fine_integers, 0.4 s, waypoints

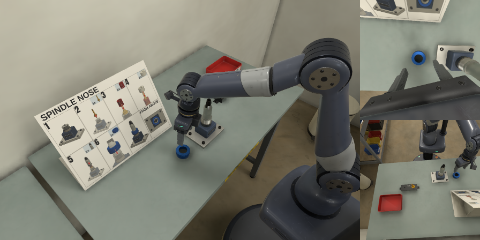R 488 232 112, 6 3 -100, 43 -90 0, 68. Base. Camera 66 616 800, 52 -44 -73, -65 -76 0
48844,23173,11217,-30498,-6897,-1051,6839,0,0,0

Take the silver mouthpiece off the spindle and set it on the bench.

48707,17914,19741,-30591,-4821,-3111,6839,-9,16,0
